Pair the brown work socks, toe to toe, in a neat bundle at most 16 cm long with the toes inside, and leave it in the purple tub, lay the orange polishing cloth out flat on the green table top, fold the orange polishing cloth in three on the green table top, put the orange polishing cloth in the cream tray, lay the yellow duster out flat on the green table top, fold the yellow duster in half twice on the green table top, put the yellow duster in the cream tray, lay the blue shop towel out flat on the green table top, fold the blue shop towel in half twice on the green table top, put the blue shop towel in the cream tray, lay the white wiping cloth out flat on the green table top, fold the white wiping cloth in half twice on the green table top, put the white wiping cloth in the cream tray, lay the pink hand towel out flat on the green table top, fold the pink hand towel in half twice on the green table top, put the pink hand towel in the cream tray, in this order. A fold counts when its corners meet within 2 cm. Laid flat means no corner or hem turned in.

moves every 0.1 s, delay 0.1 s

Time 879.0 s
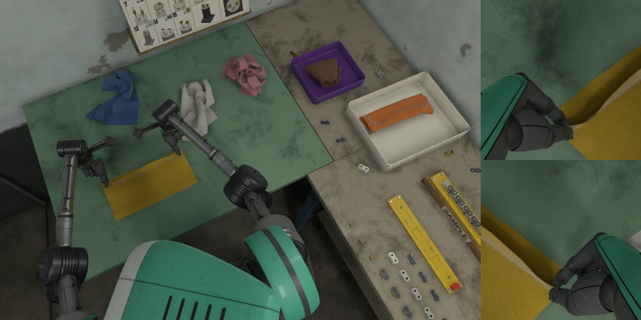C567 R448792381530583452456556570000t514541625i517553626m507545563r490543556l478542551e507738331 L390792353522581445530441425000t515458626i516445627m506455563r490457556l478458551e395734277

R498505504 L498505503
R498506503 L498506503
R499506503 L499506503
R499505503 L499505503
R499504504 L499504503
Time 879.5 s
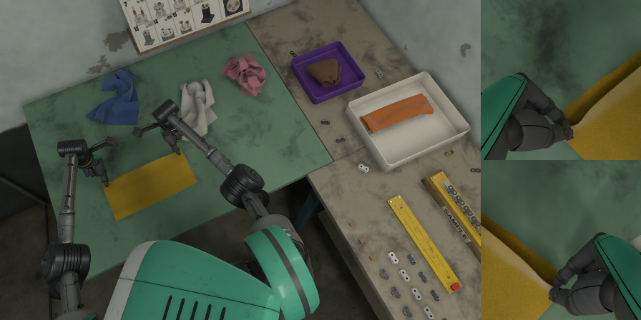C567 R448795383530582452456557570000t514541625i517553626m507545563r490543556l478542551e504736331 L389795354522580445530441425000t515458626i516445627m506455563r490457556l478458551e398732280

R498504504 L498505502
R499503502
L500501501
hold
hold
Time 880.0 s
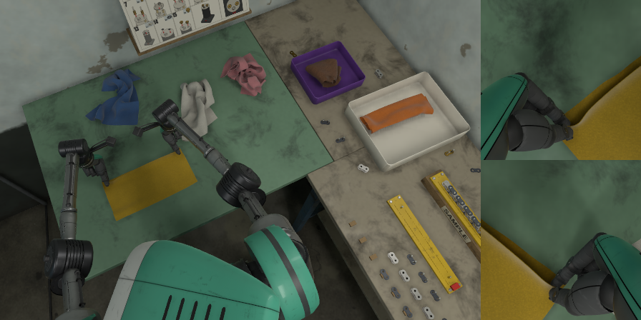C567 R447797384530583452456556570000t514541625i517553626m507545563r490543556l478542551e502735331 L389797355522580445530441425000t515458626i516445627m506455563r490457556l478458551e399731281

R500500500
hold
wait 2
R502498498 L501498497
R503496495t502511496i501487495m500500502r500500501l500499501 L501496495t501486495i502515495m500500502r500500501l500500501
R504496495t501502498i499497498m500499506r500499504l500500503 L502495494t501496498i501506498m500501506r500503503l501501503
